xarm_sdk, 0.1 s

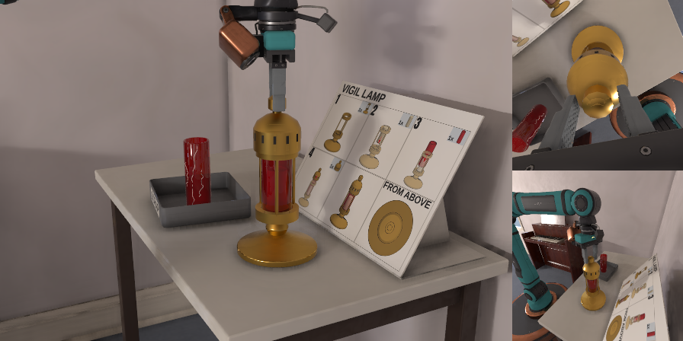R 593 -2 282, 0 0 -100, -45 -89 0, 45. Camera 29 -873 482, 49 82 -30, 86 -52 -1
arm.set_servo_cartesian([593.2, -2.1, 282.0, 179.9, 0.0, -26.7])
arm.set_gripper_position(347)

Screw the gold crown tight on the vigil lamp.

arm.set_servo_cartesian([592.8, -2.5, 281.9, 180.0, 0.0, -20.4])
